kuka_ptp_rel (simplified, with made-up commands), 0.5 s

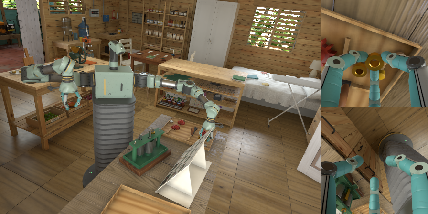R joints 115 54 -83 110 -121 142 22, 410 -282 329, 0 0 -100, -96 29 0, 46, tips 0 -31 147, 27 16 147, -27 15 146. L joints 93 70 -112 60 -105 89 -29, 452 637 45, 0 0 -100, 99 16 0, 28, tips 0 22 146, 18 -11 146, -20 -11 146. Torso joints 425. Base. Camera 1612 -158 910, -85 30 -43, 28 95 10

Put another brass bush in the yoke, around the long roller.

R: PTP_REL {A1 -0.13, A2 -0.07, A3 0.00, A4 -0.04, A5 -0.03, A6 -0.09, A7 0.06}
R: GRIP(45.8)
L: PTP_REL {A1 11.45, A2 -3.10, A3 -1.87, A4 20.01, A5 -5.99, A6 8.69, A7 13.34}
L: GRIP(12.5)
L: SET_thumb({thumb_x 0.0, thumb_y -3.9, thumb_z -2.0})
L: SET_index({index_x -4.5, index_y 2.8, index_z -3.6})
L: SET_middle({middle_x 5.6, middle_y 2.6, middle_z -3.7})
